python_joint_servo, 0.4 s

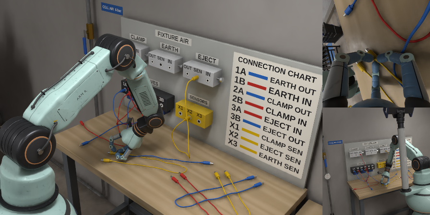R joints -2 49 99 -139 -55 -154, 402 151 7, -34 53 -77, 42 -65 -63, 9, tips 0 -16 132, 10 4 133, -10 4 133. Torso joints 280. Base. Camera -397 -860 880, 64 61 -46, 69 -72 0
arm.servo_j([-0.033, 0.857, 1.720, -2.426, -0.966, -2.686])
arm.gripper.move(0.009)
arm.move_thumb(0.000, -0.016, 0.132)
arm.move_index(0.010, 0.004, 0.133)
arm.move_middle(-0.010, 0.004, 0.133)
torso.move(0.280)
base.move(0.000, 0.000, 0.000)

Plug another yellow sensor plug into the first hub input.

arm.servo_j([-0.035, 0.863, 1.717, -2.423, -0.966, -2.687])
arm.gripper.move(0.000)
arm.move_thumb(0.000, -0.011, 0.130)
arm.move_index(0.005, 0.003, 0.129)
arm.move_middle(-0.005, 0.003, 0.129)
